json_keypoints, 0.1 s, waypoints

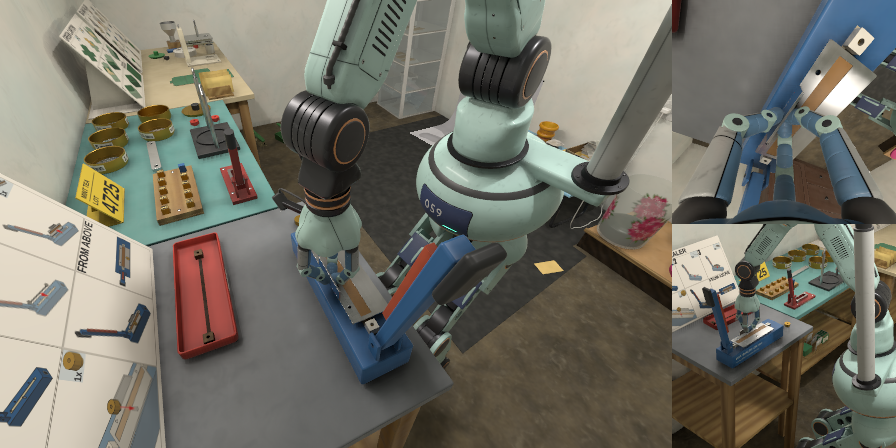R 402 60 82, 0 0 -100, -98 18 0, 0, tips 0 -9 146, 5 4 145, -4 4 145. Base. Camera 586 342 498, -42 -61 -67, -81 58 -2
{"arm": {"points": [402.1, 60.3, 201.9, 412.0, 58.2, 81.9, 392.4, 61.8, 81.9], "thumb": [0.0, -8.7, 145.6], "index": [5.3, 3.9, 144.7], "middle": [-4.4, 3.7, 145.3]}, "base": [0.0, 0.0, 0.000]}

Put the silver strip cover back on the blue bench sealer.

{"arm": {"points": [402.3, 60.1, 198.6, 430.9, 54.7, 78.6, 373.6, 65.4, 78.6], "thumb": [0.0, 19.6, 125.1], "index": [-26.6, -15.2, 112.8], "middle": [26.9, -16.0, 112.1]}, "base": [-0.6, 0.6, 0.001]}
